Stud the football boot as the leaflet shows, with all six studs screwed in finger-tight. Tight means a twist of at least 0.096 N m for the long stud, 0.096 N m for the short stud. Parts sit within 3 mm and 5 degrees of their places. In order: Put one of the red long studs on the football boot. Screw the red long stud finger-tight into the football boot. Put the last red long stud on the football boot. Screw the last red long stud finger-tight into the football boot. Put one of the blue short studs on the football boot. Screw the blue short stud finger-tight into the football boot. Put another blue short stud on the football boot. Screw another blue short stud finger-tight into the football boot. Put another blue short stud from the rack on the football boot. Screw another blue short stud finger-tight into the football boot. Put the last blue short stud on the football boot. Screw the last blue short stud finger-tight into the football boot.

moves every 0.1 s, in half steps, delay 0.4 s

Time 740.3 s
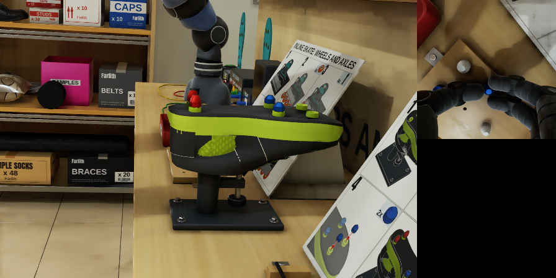C515 R503584532502600499576498435007t500484658i515513659m485514659e459440442

hold
R497500501
hold
hold
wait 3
R499500502
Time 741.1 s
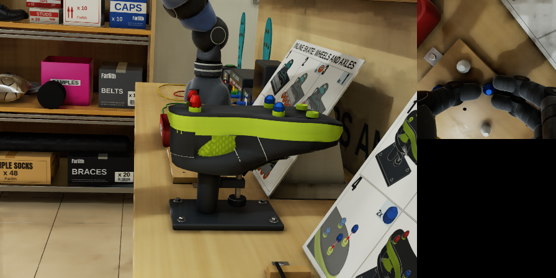C515 R502585532502600499576498435014t500481658i515518660m485518660e459440442

hold
R497502501
hold
R497502501
R498504499
R498506499t500499501
hold
R497506501t500499502i500500501m500500501
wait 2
Rt500504501i500495500m500496500
Rm500495500
Ri500495500
Rt500503501i500496501m500496501
Rt500498501i500496501m500501501
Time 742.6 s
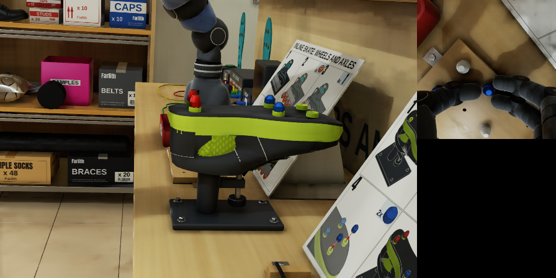C515 R503585532502600499576498435014t500481658i515518660m485518660e460441442

Ri500495500
Ri500495500
R497508501t500500501i500499500m500499500
Rt500502500m500498500
Rt500504499i500498499m500497499
